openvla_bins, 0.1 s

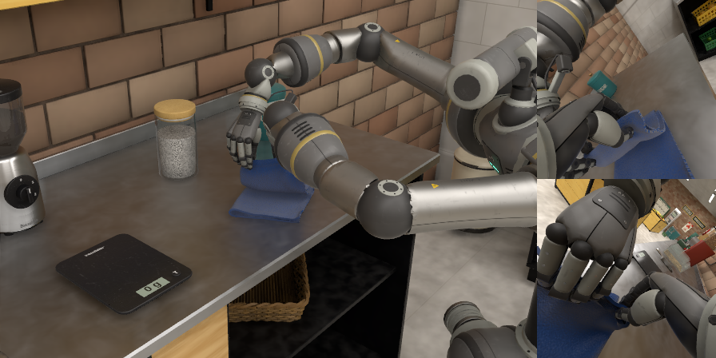R -43 -36 1408, 0 90 45, -38 41 -83, 0, tips 15 32 105, 18 45 106, 7 44 106, -11 39 102, -23 39 92. L 50 -27 1390, 1 81 58, -10 58 -81, 1, tips 12 -40 102, 18 -54 106, 3 -52 106, -10 -55 102, -23 -59 92. Camera 1093, 1 -89 -45

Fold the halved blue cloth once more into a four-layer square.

132 116 135 128 128 128 0 128 128 128 128 128 128 128 128 128 128 128 128 128 128 128 132 116 136 124 127 129 1 128 128 128 128 128 128 128 128 128 128 128 128 128 128 128
